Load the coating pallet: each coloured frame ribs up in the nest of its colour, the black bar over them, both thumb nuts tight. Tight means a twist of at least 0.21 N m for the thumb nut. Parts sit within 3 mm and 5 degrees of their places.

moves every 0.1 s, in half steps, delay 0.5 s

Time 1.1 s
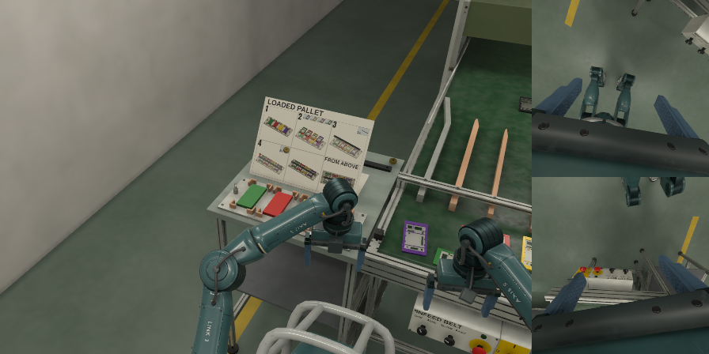C537 R594713413499600500401499515110e626688351 L533716449500600501599500484110e471696428

hold
R500498500 L500496500
R500490500e500488500 L500488500e500488500
R500478500e500476500 L500478500e499476501
R500468500e500466500 L500468500e499466501
R500460500e500460500 L500460500e500462500
R500450500e497456500 L500452500e503456497
R500448500e496456501 L500450500e504456496
R500456500e499458501 L500454500e503458497
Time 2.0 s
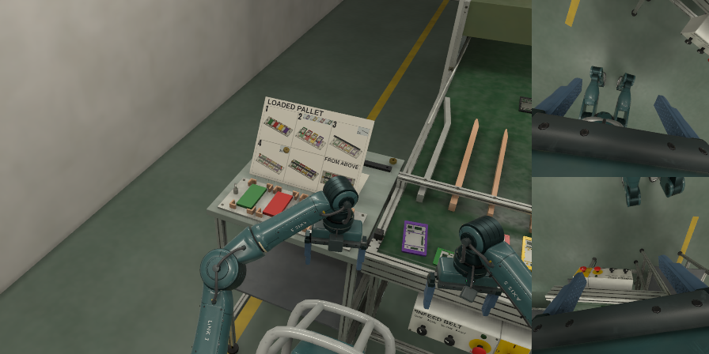C537 R594711413499600500401499515110e626687351 L534714449500600501599501484110e471695428

R500460500e500460500 L500460500e500460500
R500460500e500460500 L500460500e500460500
R500458500e500460500 L500458500e500460500
R500462500e500460500 L500462500e500460500
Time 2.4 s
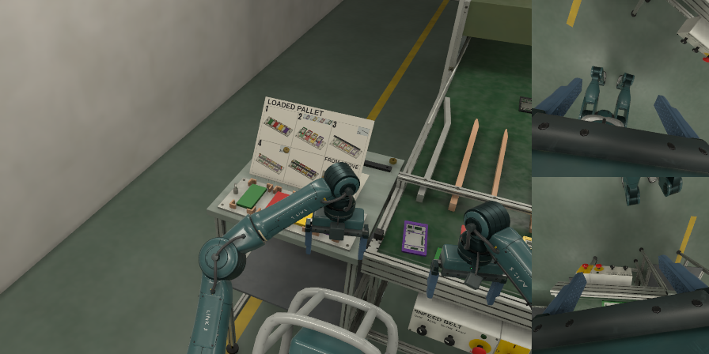C537 R594700413499600500401499515110e625676351 L533703449500600500599500484110e472684427

R500462500e500462500 L500462500e500460500
R500462500e500462500 L500462500e500462500
R500464500e503462500 L500464500e499462501
R500460500e500460500 L500460500e500460500
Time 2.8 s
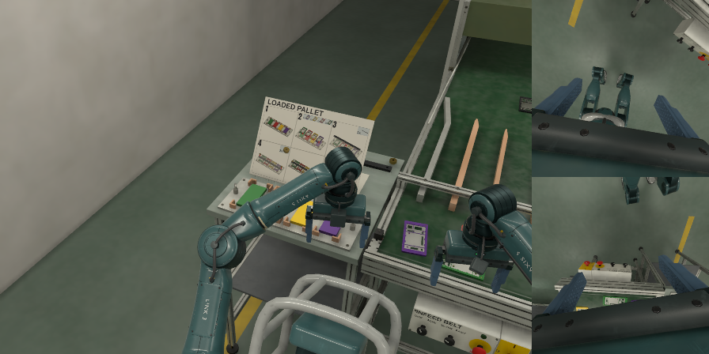C537 R594692413499600500401499515110e625669351 L533695449500600500599500484110e472678427

R500462500e500460500 L500460500e500460500
R500460500e500460500 L500460500e500460500
R500458500e500460500 L500460500e500460500
R500460500e500460500 L500460500e500460500
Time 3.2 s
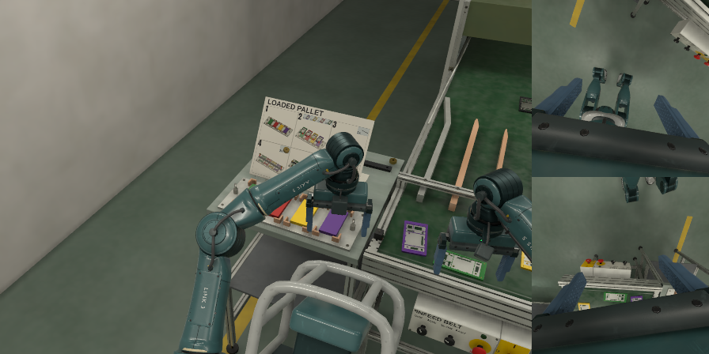C537 R594683413499600500401499515110e625658351 L533686449500600501599501484110e472667427

R500462500e500460500 L500462500e500462500
R500464500e501462499 L500464500e499462501
R500466500e503462500 L500466500e497462503
R500474500e507466499 L500474500e494466506
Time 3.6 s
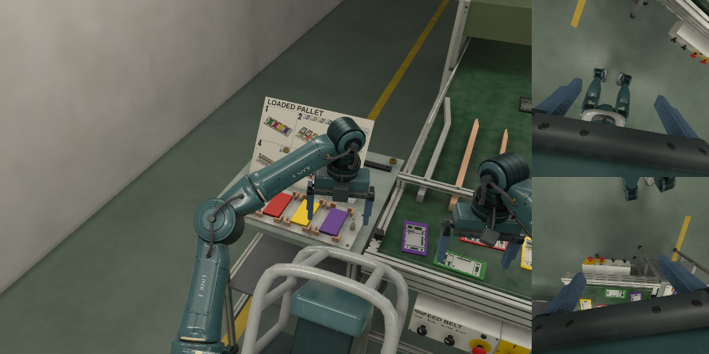C537 R594673413499600500401499515110e625649351 L533677449500600500599500484110e472658427

R500484500e504478499 L500484500e496478504
hold
hold
hold
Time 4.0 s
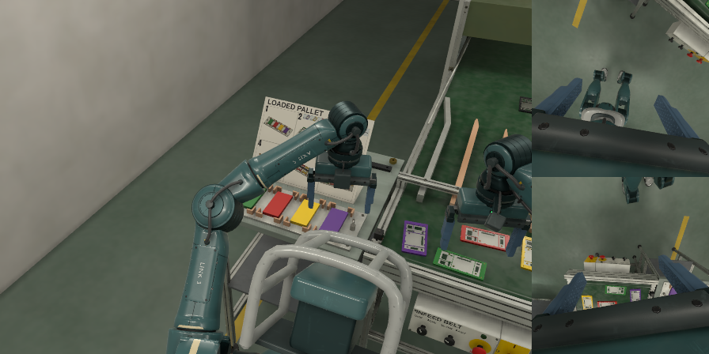C537 R594665413499600500401499515110e625640351 L533668449500600500599501484110e472649427

hold
hold
B501500501
B506500504
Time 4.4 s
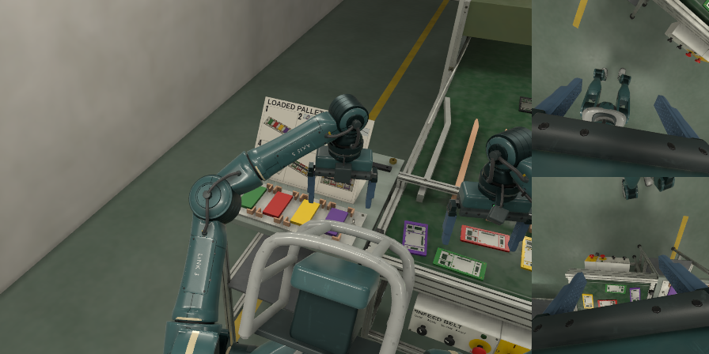C537 R594663413499600500401499515110e626638351 L533667449500600500599500484110e471647428

B516499509
B526498516
B535498522
B544498527
B551498531
B557498534
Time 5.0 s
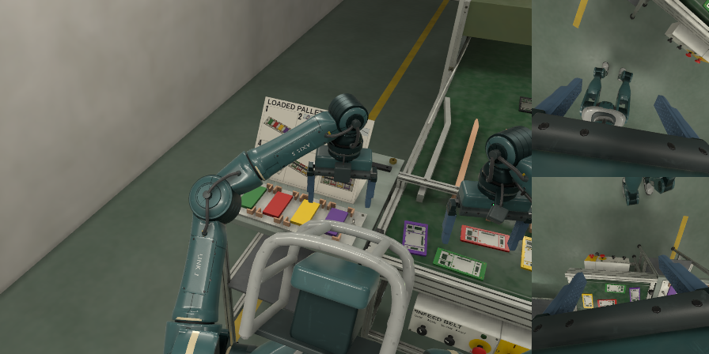C537 R594663414499600500401499515110e626638352 L533666450500600501599501485110e471646429

B561498537
B565498540
B567498541
B567498541
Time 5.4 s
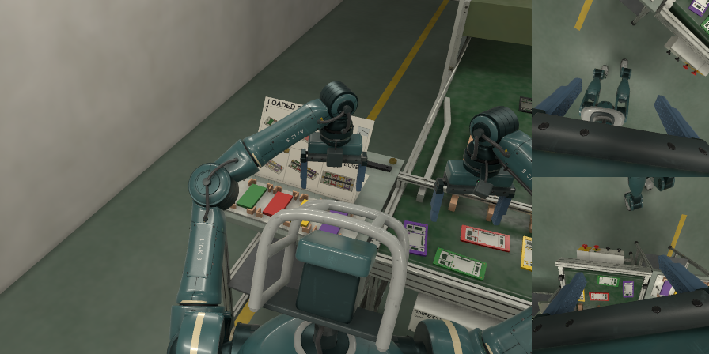C537 R592663437499600500400499507110e629638382 L529666468500600501600501492110e468646445

B565498541
B563498539
B559498536
B554498533
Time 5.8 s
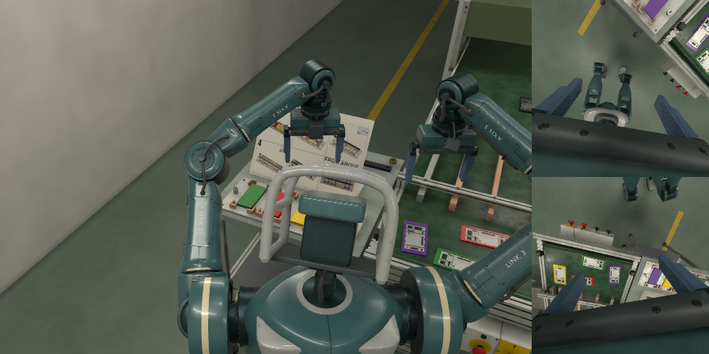C537 R586663473499600500400499495110e629638424 L519666497499600501600501504110e461646466

B548498530
B540498525
B531498519
B522499514
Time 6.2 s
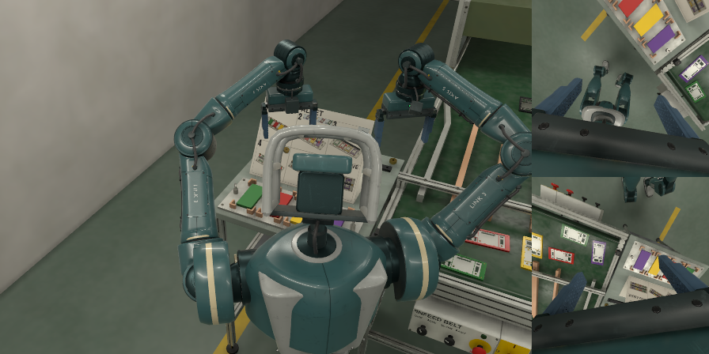C537 R576663506499600500401499485110e625638456 L507667522499600500599500515110e454646482

B513499508
hold
hold
hold
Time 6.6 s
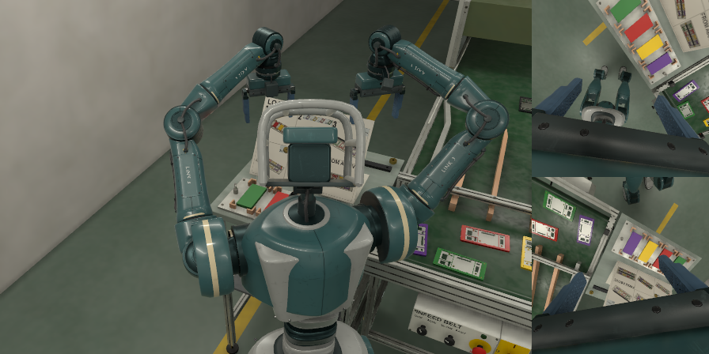C537 R565663532500600500403499475110e618638487 L495667542500600500597500524110e446646497

hold
hold
hold
L500500500
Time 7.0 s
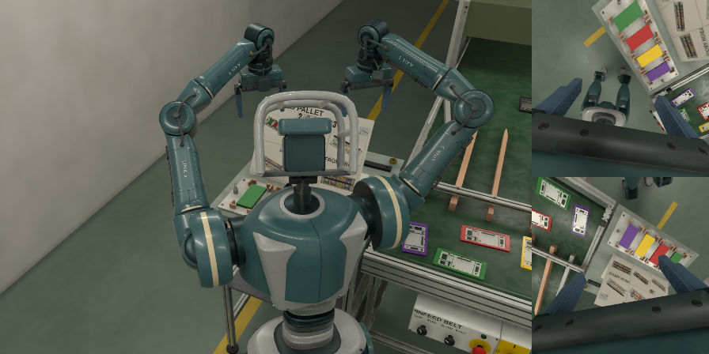C537 R561663540500600500404499473110e616638496 L491667547499600500596500527110e443646501

hold
hold
hold
hold
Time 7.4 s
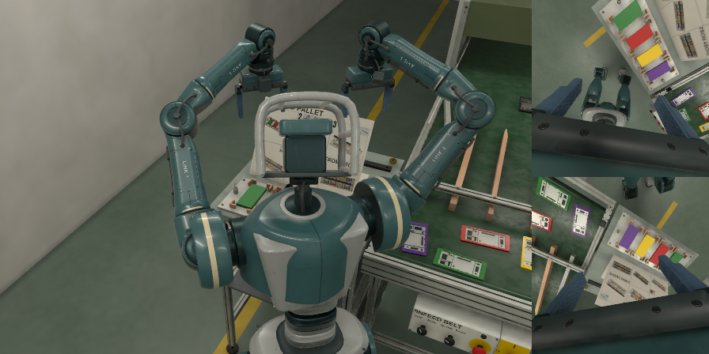C537 R561663539499600500404499473110e616638496 L491667547499600500596501526110e443646501

R503504503500504500500
R507508507501508499500
R513512510501512499500e501498493
R518516513501518496500e503498489
R523520517501524496500e503498489
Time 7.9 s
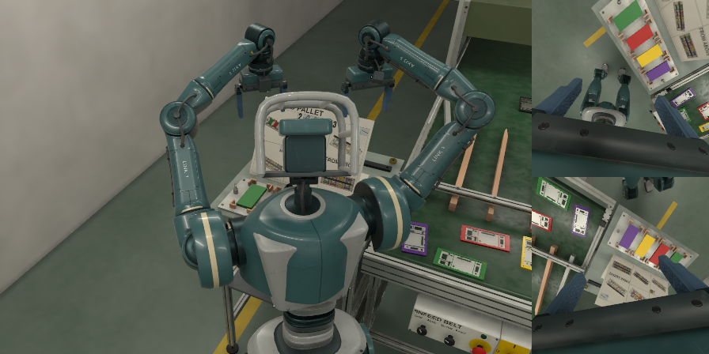C537 R562663539499600500404499473110e616638496 L491667547499600500596501526110e443647502

R528524520501526496500e504500487
R535530521503530494500e507500484
R541534521506534494500e507500482
R548538519504538493500e508502480
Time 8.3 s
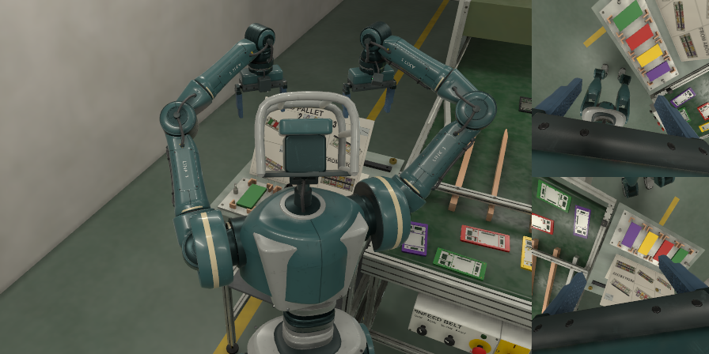C537 R564665541500600500402501480110e616638495 L491666547499600500596500526110e443646502

R557542519504540493500e510502479
R564544518504544493500e510502476
R568548514504546493500e511504474
R574552508504546493500e511504474
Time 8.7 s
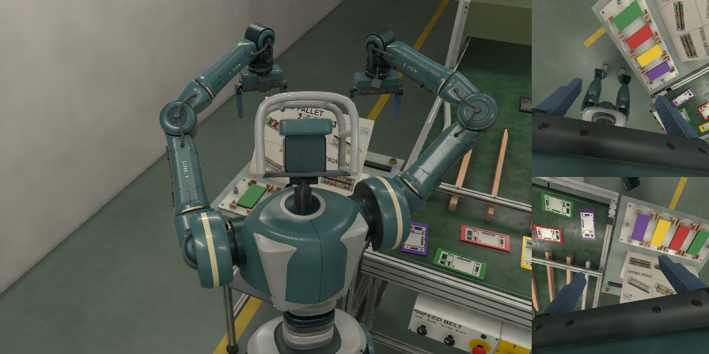C537 R570671545504600502400504502110e617638492 L491666547499600500596500526110e443647502

R578556504504548493500e513504470
R582558497506548494500e511506469
R583560490506548494500e513508467
R585562482506550494500e513510467
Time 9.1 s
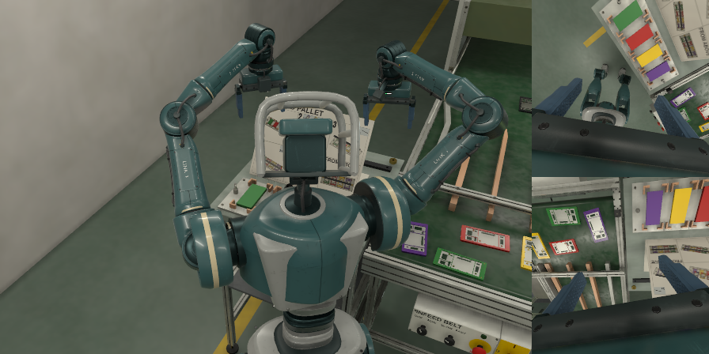C537 R584681550510599502406509534110e619638488 L491667547499600500596500527110e443646501

R585564480506550494500e514512466
R583564473507548496500e514512463
R579566466508546497500
R575568461508544497500
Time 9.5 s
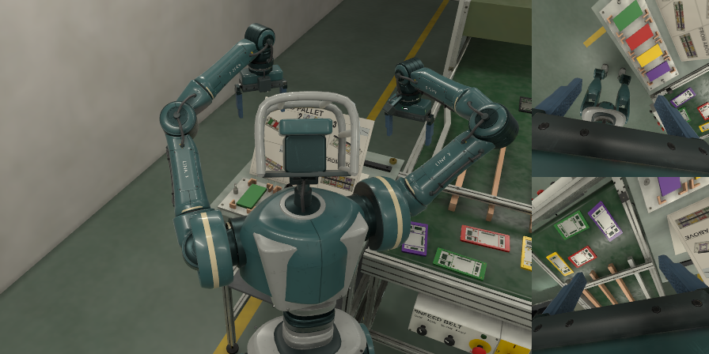C537 R604696550515599501429511570110e623640480 L491667547499600500596500526110e443647502

R568570457507542499500
R559570454507542501500e514522463
R551570452506540503500e517526463
R542572449506536503500e514524466
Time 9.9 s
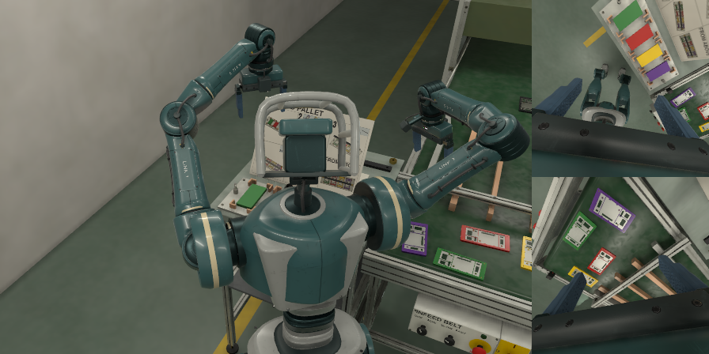C537 R620708545518598500456508590110e625642474 L491666547499600500596500526110e443647501

R532572445504534504500e510522467
R522570446504534504500e508522469
R515566450503532506500e510524473
R508562452503528506500e508522474
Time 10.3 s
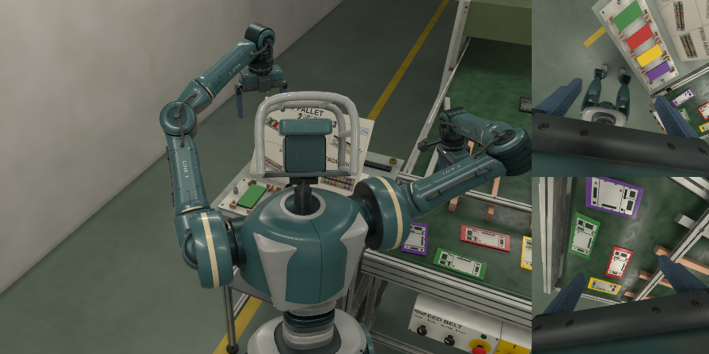C537 R636726534516599499492502600110e629648463 L491667547499600500596500527110e443647502

R501560453503524508500e507522476
R497556458503522508500e506522477
R493550462501520507500e506520480
R490542468501518507500e504518482
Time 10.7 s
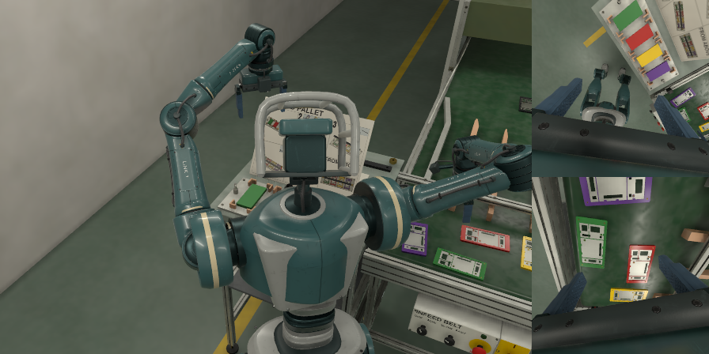C537 R641742523512599499518499598110e632653456 L491667547499600500596500526110e443647502

R489538472501516507500e503516486
R487532476500514506500e503514489
R489524480500510503500e503510491
R491518486500508503500e503508494
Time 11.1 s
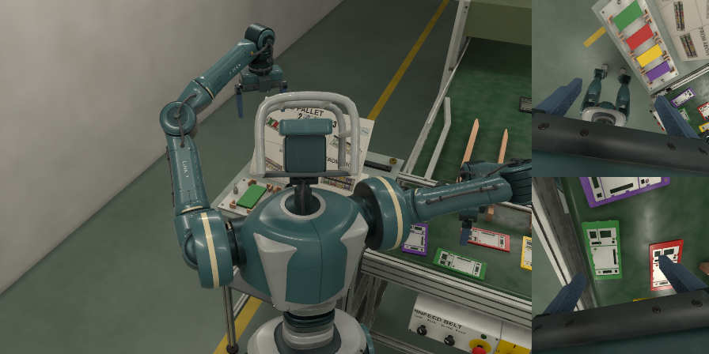C537 R641754513506600499535499594110e633658451 L491667547499600500596500527110e443647502

R493514490
R497508494501502501500
R499502499
hold
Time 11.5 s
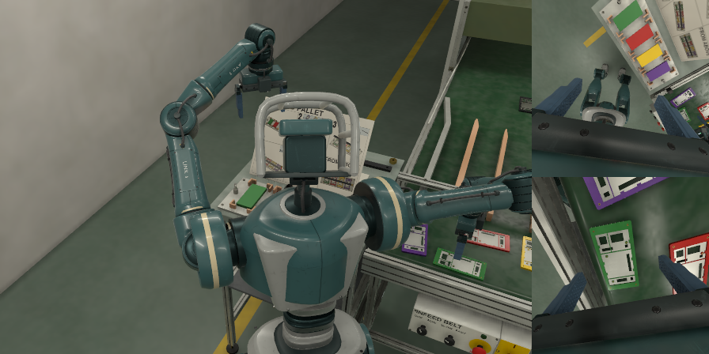C537 R638761508501600500545500589110e634661449 L491666547499600500596501526110e443646501

hold
R501502499500500500477 L499502499
R506514497 L482508490e474496489
R513528496 L463516480e450490473
